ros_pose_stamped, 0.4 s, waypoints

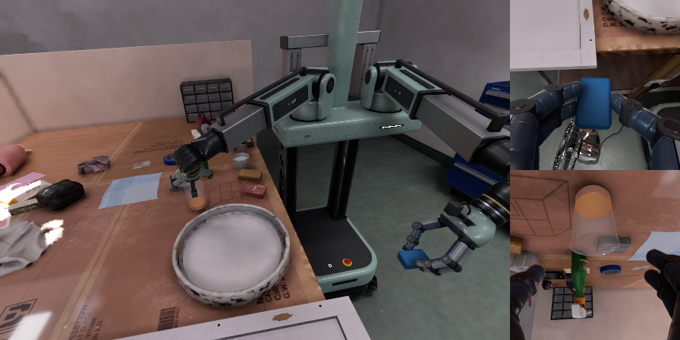R 205 -657 159, -70 -13 -71, 17 -98 0, 106, tips 0 -62 145, 12 61 147, -12 61 146. L 654 -140 163, -8 -67 -73, -99 12 0, 28, tips 0 23 145, 12 -20 146, -12 -23 146. Camera 933 -530 601, -85 12 -51, 17 98 -5
right_pose: {position: {x: 0.2050, y: -0.6571, z: 0.1589}, orientation: {x: 0.920, y: 0.081, z: -0.382, w: 0.034}}
right_gripper: {position: 0.1058}
right_thumb: {thumb_x: 0.0000, thumb_y: -0.0623, thumb_z: 0.1454}
right_index: {index_x: 0.0115, index_y: 0.0605, index_z: 0.1467}
right_middle: {middle_x: -0.0115, middle_y: 0.0608, middle_z: 0.1464}
left_pose: {position: {x: 0.6541, y: -0.1396, z: 0.1631}, orientation: {x: 0.617, y: -0.697, z: 0.242, w: 0.273}}
left_gripper: {position: 0.0276}
left_thumb: {thumb_x: 0.0000, thumb_y: 0.0229, thumb_z: 0.1451}
left_index: {index_x: 0.0115, index_y: -0.0201, index_z: 0.1462}
left_middle: {middle_x: -0.0115, middle_y: -0.0235, middle_z: 0.1459}

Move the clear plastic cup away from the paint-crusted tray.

right_pose: {position: {x: 0.1587, y: -0.6653, z: 0.0719}, orientation: {x: 0.920, y: 0.080, z: -0.382, w: 0.034}}
right_gripper: {position: 0.1064}
right_thumb: {thumb_x: 0.0000, thumb_y: -0.0626, thumb_z: 0.1455}
right_index: {index_x: 0.0115, index_y: 0.0613, index_z: 0.1464}
right_middle: {middle_x: -0.0115, middle_y: 0.0616, middle_z: 0.1469}
left_gripper: {position: 0.0132}
left_thumb: {thumb_x: 0.0000, thumb_y: 0.0010, thumb_z: 0.1362}
left_index: {index_x: 0.0115, index_y: -0.0071, index_z: 0.1413}
left_middle: {middle_x: -0.0115, middle_y: -0.0015, middle_z: 0.1379}
